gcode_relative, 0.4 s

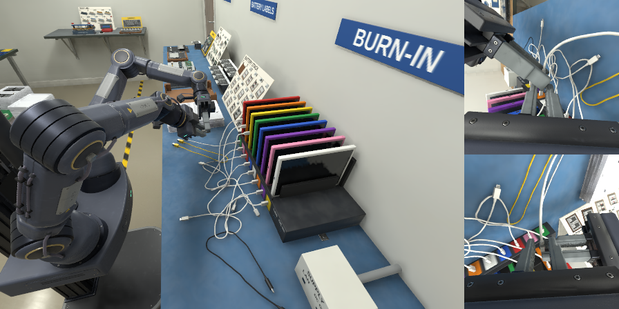R 492 103 155, 58 38 -72, 2 88 48, 21. L 515 114 156, -1 -86 -50, 0 50 -86, 12. Base. Camera 432 -585 607, 20 74 -64, 97 -24 1

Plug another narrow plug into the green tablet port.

T1 G91 G1 X0.5 Y0.5 Z-0.5 A0.0 B0.0 C0.0 S13.7
T2 G91 G1 X0.0 Y0.0 Z0.0 A0.0 B0.0 C0.0 S9.1
